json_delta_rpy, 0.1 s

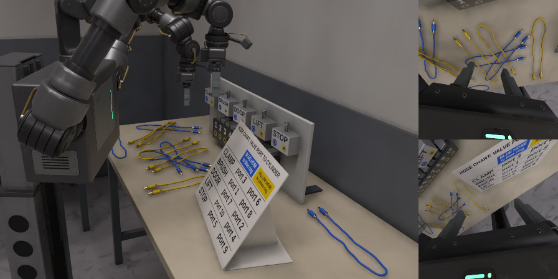R 458 32 397, 0 0 -100, 0 -100 0, 110. L 353 438 238, 0 0 -100, 0 -100 0, 60. Base. Camera 440 -1105 687, 0 93 -37, 100 1 3

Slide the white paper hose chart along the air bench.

{"base": {"forward": 12.7, "left": 0.0, "turn_left": 0.0}}
